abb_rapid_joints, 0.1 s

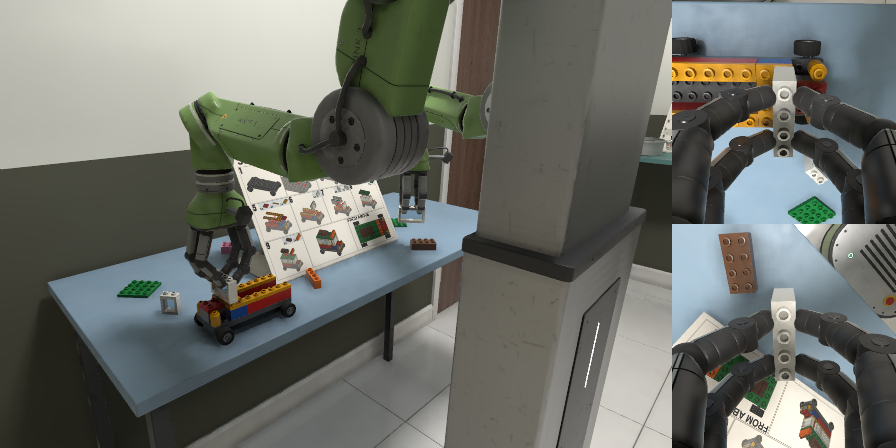R joints 21 -40 45 91 40 -119 -115, 316 -294 127, 0 -1 -100, -69 72 -1, 10, tips 19 -13 146, 18 13 146, -18 13 146, -18 -13 146. L joints 4 -34 34 96 39 -118 -55, 328 217 104, -1 1 -100, 2 100 1, 9, tips 18 13 146, 18 -13 145, -18 -13 146, -18 13 146. Torso joints 834. Base. Camera -284 539 413, 69 -66 -31, -69 -72 0
T_ROB_R: MoveAbsJ [21.5,-39.7,45.5,91.3,39.8,-119.3,-114.7], vmax, fine, tool0;
T_ROB_R: g_MoveTo 9.8;
T_ROB_R: Set_thumb [18.6,-12.5,146.2];
T_ROB_R: Set_index [18.4,13.3,146.1];
T_ROB_R: Set_middle [-18.4,13.3,145.7];
T_ROB_R: Set_ring [-18.4,-12.5,146.1];
T_ROB_L: MoveAbsJ [3.7,-33.7,33.7,95.5,39.1,-118.1,-54.9], vmax, fine, tool0;
T_ROB_L: g_MoveTo 9.5;
T_ROB_L: Set_thumb [18.0,12.6,145.6];
T_ROB_L: Set_index [18.4,-12.9,145.5];
T_ROB_L: Set_middle [-18.4,-12.5,145.8];
T_ROB_L: Set_ring [-18.4,12.8,145.7];
Set_torso [833.9];
Set_base [0.0,0.0,0.0];

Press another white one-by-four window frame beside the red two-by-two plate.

T_ROB_R: g_MoveTo 0.0;
T_ROB_R: Set_thumb [18.6,2.5,139.2];
T_ROB_R: Set_index [18.4,-7.7,136.2];
T_ROB_R: Set_middle [-18.4,-6.5,136.0];
T_ROB_R: Set_ring [-18.4,7.5,136.3];
T_ROB_L: MoveAbsJ [3.7,-33.5,33.3,95.3,38.7,-117.5,-55.3], vmax, fine, tool0;
T_ROB_L: g_MoveTo 0.0;
T_ROB_L: Set_thumb [18.0,-5.3,136.7];
T_ROB_L: Set_index [18.4,11.8,133.4];
T_ROB_L: Set_middle [-18.4,13.4,132.0];
T_ROB_L: Set_ring [-18.4,-12.9,131.9];
Set_base [-0.1,0.0,0.0];
